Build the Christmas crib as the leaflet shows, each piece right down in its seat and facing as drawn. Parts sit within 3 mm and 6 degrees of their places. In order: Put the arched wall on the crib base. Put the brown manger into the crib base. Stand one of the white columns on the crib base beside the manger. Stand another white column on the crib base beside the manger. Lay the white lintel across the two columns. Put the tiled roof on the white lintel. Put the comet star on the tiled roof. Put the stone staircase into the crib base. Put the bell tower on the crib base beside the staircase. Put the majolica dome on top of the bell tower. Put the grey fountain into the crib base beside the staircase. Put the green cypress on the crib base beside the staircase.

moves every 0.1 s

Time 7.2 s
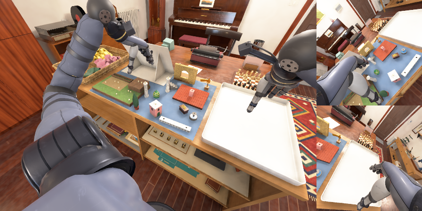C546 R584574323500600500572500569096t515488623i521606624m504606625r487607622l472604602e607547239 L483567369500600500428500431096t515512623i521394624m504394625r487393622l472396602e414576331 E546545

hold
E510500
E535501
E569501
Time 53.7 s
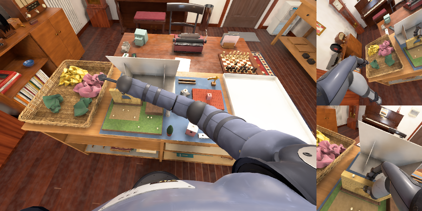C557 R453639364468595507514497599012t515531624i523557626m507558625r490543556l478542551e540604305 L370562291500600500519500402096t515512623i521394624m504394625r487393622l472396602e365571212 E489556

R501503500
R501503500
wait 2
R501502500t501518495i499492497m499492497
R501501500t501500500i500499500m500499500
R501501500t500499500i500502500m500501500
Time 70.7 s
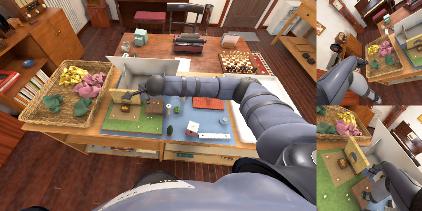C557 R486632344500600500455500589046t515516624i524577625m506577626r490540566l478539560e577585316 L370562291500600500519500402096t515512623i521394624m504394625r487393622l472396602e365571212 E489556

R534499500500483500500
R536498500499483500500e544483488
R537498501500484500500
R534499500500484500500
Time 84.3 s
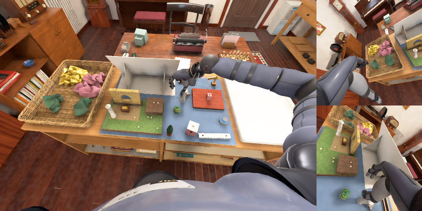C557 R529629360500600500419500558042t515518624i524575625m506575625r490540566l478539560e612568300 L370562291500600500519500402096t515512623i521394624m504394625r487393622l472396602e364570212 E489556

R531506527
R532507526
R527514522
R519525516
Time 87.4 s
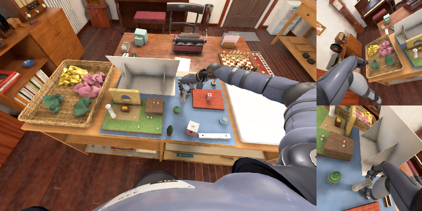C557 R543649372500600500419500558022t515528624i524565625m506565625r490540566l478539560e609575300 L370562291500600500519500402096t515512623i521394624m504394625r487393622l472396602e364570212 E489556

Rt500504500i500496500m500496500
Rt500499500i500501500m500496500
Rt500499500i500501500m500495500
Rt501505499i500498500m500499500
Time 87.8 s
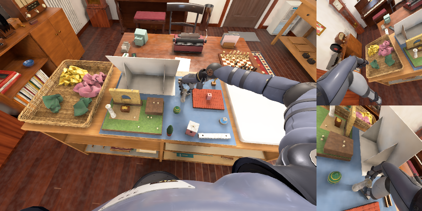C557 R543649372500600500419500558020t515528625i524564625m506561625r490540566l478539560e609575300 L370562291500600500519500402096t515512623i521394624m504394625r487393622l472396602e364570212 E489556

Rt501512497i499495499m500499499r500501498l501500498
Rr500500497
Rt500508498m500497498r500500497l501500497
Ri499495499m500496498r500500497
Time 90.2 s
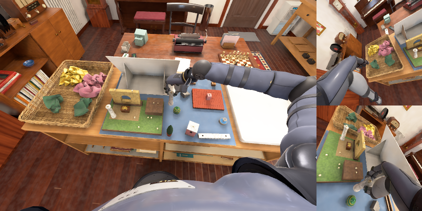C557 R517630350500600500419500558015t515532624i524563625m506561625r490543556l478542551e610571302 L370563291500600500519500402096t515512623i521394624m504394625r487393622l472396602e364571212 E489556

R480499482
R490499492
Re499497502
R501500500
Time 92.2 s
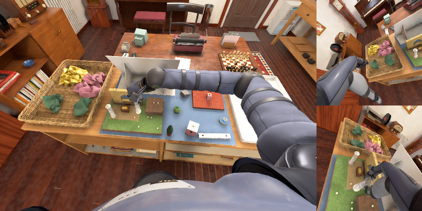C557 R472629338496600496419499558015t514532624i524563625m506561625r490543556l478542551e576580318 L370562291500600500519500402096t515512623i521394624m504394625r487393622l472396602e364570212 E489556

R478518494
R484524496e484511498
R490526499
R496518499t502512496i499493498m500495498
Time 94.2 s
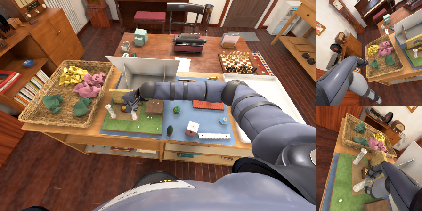C557 R466644336495600496419498558015t514532624i524562625m506561624r490543556l478542551e569588316 L370562291500600500519500402096t515512623i521394624m504394625r487393622l472396602e364571212 E489556

hold
R501501500
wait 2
Rt502509498i498493498m500497499
Rt501503499i499498499m500499499
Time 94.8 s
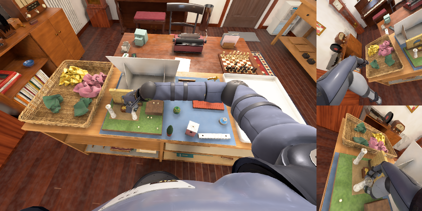C557 R466644336495600496419498558014t514532624i524562625m506560624r490543556l478542551e569588316 L370562291500600500519500402096t515512623i521394624m504394625r487393622l472396602e364571212 E489556

Rt500499500i500501500m500501500
Rt500498500i500502500m500502500
Rt500497500i500503500m500504500
Rt500496500i500504500m500505500
Rt500489500i500511500m500511501r500498504l500499504
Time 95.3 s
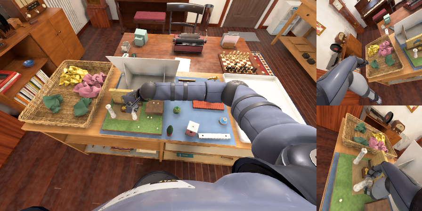C557 R466644336496600496419498558022t514529624i524566625m506565624r490543556l478542551e569589316 L370562291500600500519500402096t515512623i521394624m504394625r487393622l472396602e364571212 E489556

Ri500509500m500510501r500499503l500499503
Rr500498506l501498505
Rt501497500m501503500r500499504l500500503
Rr500500504l500500503
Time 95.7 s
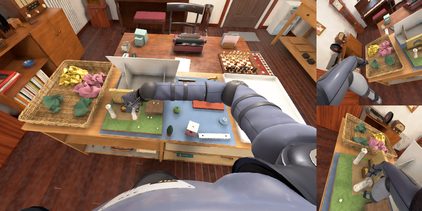C557 R466644336495600496419498558041t514519624i524575625m506575625r490541562l479540556e569589316 L370562291500600500519500402096t515512623i521394624m504394625r487393622l472396602e364571212 E489556

Rr500500502l500500503
Rr500500502l500500502
Rr500500502l500500501
Rr500500502l500499501
Rr500499501l501499501
Rr500499501
R500497500
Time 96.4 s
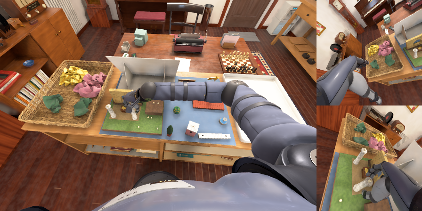C557 R466644336495600496419498558042t515519624i524575625m507575625r490540566l479539559e569589316 L370562291500600500519500402096t515512623i521394624m504394625r487393622l472396602e364571212 E489556

R500482500
R502466500
R511463499
R522470497500501500500e522482503
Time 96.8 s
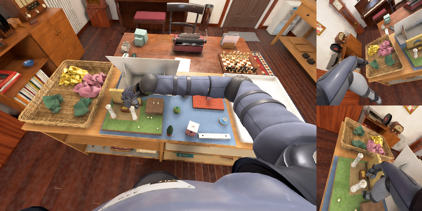C557 R468633336495600497419498558042t515519624i524575625m507575625r490540566l479539559e571584317 L370562291500600500519500402096t515512623i521394624m504394625r487393622l472396602e365571212 E489556

R532482496500505499500
R538494495500509499500
R541501494500510499500
R542502494500509499500
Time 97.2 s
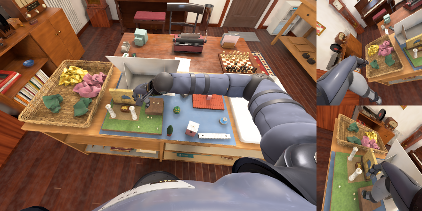C557 R483628334496600498426498567042t515519624i524575625m507575625r490540566l479539559e585581314 L370562291500600500519500402096t515512623i521394624m504394625r487393622l472396602e364571212 E489556

R541502494500508498500
R541502495500508498500e533493484
R541503494500508499500
R541503494500508499500
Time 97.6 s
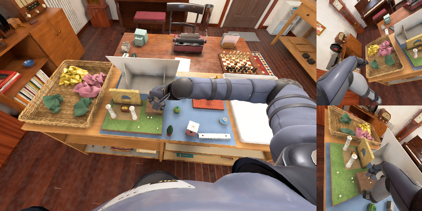C557 R502629332497600499434499575042t515519624i524575625m507575625r490540566l479539559e600579306 L370562291500600500519500402096t515512623i521394624m504394625r487393622l472396602e364571212 E489556

R542502494500508499500
R542502495501508498500
R541503495501508498500
R541504494500508499500
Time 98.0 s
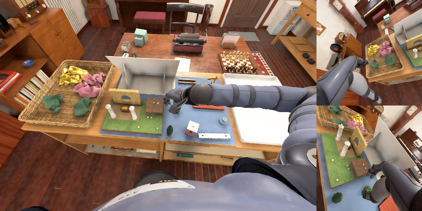C557 R520631329499600500444500583042t515519624i524575625m507575625r490540566l479539559e614575295 L370562291500600500519500402096t515512623i521394624m504394625r487393622l472396602e364571212 E489556

R542505493500509499500
R542506491500510499500
R540507489500510499500
R540509488500510500500
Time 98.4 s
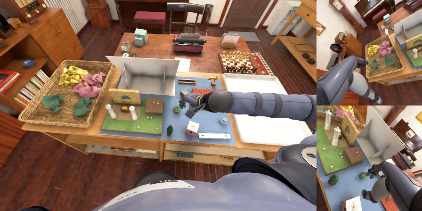C557 R538633325500600500457500590042t515519624i524575625m507575625r490540566l479539559e626569282 L370562291500600500519500402096t515512623i521394624m504394625r487393622l472396602e364571212 E489556

R539510488500510500500
R539510488500511500500
R539510487500511500500
R540511486499511500500
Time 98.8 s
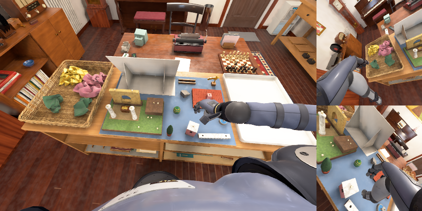C557 R555637320500600501472499596042t515519624i524575625m507575625r490540566l479539559e633560268 L370562291500600500519500402096t515512623i521394624m504394625r487393622l472396602e364571212 E489556

R540511487499511499500
R539511488500512499500
R535513487500513500500
R531517487500512500500
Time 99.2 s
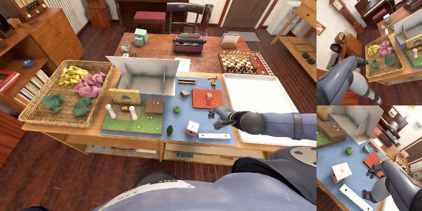C557 R571642314500600500489500599042t515519624i524575625m507575625r490540566l479539559e636551259 L370562291500600500519500402096t515512623i521394624m504394625r487393622l472396602e364571212 E489556

R525526489500509500500
R518534490500506500500
R509539491500504500500
R504537493500504499500
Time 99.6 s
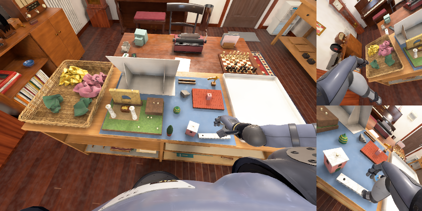C557 R580656309499600500500500600042t515519624i524575625m507575625r490540566l479539559e635554261 L370562291500600500519500402096t515512623i521394624m504394625r487393622l472396602e364571212 E489556

R501523496
R500508498500501500500
hold
hold
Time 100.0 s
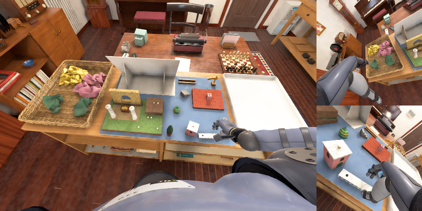C557 R580662308500600500502500600042t515519624i524575625m507575625r490540566l479539559e635559263 L370562291500600500519500402096t515512623i521394624m504394625r487393622l472396602e364571212 E489556

R500505500
R500511501
R500514500
R500514499
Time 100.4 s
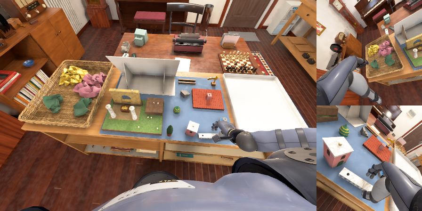C557 R580666308500600500502500600042t515519624i524575625m507575625r490540566l479539559e634561264 L370562291500600500519500402096t515512623i521394624m504394625r487393622l472396602e364571212 E489556

R499514499
R500513500
R500508500
R500503500
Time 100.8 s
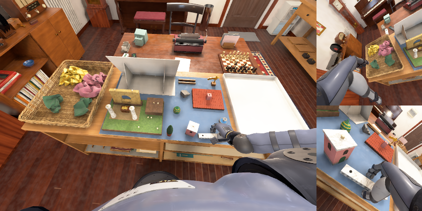C557 R580671308500600500502500600042t515519624i524575625m507575625r490540566l479539559e633565266 L370562291500600500519500402096t515512623i521394624m504394625r487393622l472396602e364571212 E489556

hold
hold
Rt500504500i499496500m500496500
Ri499495500m500495500
Rt500504500i500495500m500495500
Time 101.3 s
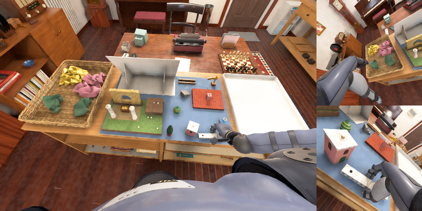C557 R580671308500600500502500600036t515521624i523572625m507572625r490540566l479539559e633565266 L370562291500600500519500402096t515512623i521394624m504394625r487393622l472396602e364571212 E489556

Rt500503500i500495500m500495500
Rt500503500i500495500m500495500
Rt500503500i500495500m500495500
Rt500503500i500495500m500495500
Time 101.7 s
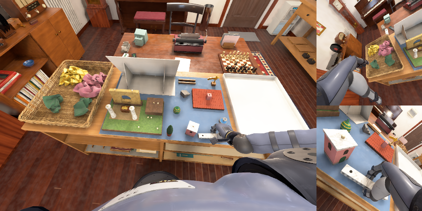C557 R580671308500600500502500600026t515525624i524566625m507566625r490540566l479539559e633565266 L370562291500600500519500402096t515512623i521394624m504394625r487393622l472396602e364571212 E489556

Rt500504500i500495500m500495500
Rt499500500i500499500m500499500
Rt500507499i500497499m500498499r500500499l500500499
Rt501513497i499494498m499495498r500500497l500500497
Rt501517495i499492497m499493496
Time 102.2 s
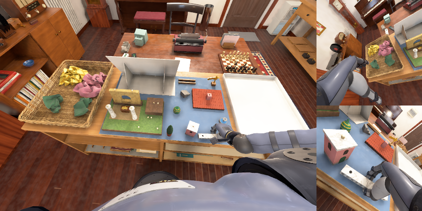C557 R580671308500600500502500600022t515526624i524563625m506564625r490540565l479539558e633565266 L370562291500600500519500402096t515512623i521394624m504394625r487393622l472396602e364571212 E489556

Rr500500497l501500497
R500497500t501517495i499491497m500491497r500500497
R501483501r500500497l501501498
R502468502r500500497l500500498
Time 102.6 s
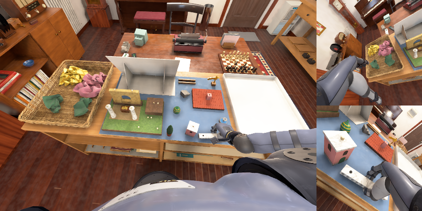C557 R580668308500600500502500600021t515527624i524563625m507563625r490540561l479539555e633563265 L370562291500600500519500402096t515512623i521394624m504394625r487393622l472396602e364571212 E489556

R503461502r500500497l500500498
R502460503
R498462506t502517496r500501498l500501498
R491464509
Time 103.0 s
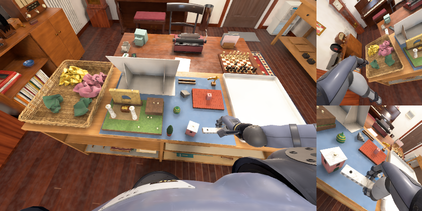C557 R580652310500600500502500600021t515527624i524563625m507563625r490540558l479540553e636551259 L370562291500600500519500402096t515512623i521394624m504394625r487393622l472396602e364571212 E489556

R482470511500501500500
R474475512500502500500t502517495r499501499l500501499
R469479513
R468480513500501500500
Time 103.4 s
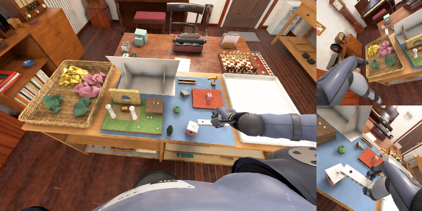C557 R570640315500600500504500600021t516527624i524563625m507563625r490541557l479541551e635554262 L370562291500600500519500402096t515512623i521394624m504394625r487393622l472396602e364571212 E489556

R468480513500501500500r500501499
R471481512500501500500e490519526
R482488507
R494495503
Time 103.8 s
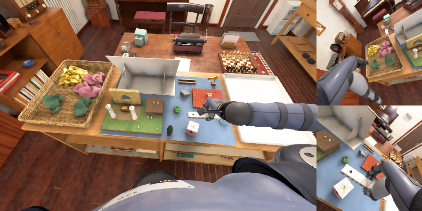C557 R559632320500600500505500600021t516527624i524563625m507563625r490542556l478541551e632561271 L370562291500600500519500402096t515512623i521394624m504394625r487393622l472396602e364570212 E489556

hold
hold
hold
hold
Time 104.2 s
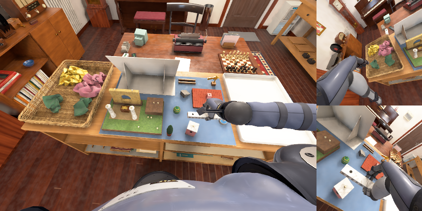C557 R559632320500600500505500600021t516527624i524563625m507563625r490542556l478541551e632561271 L370562291500600500519500402096t515512623i521394624m504394625r487393622l472396602e364570212 E489556

R500501501
hold
R500500500
hold
hold
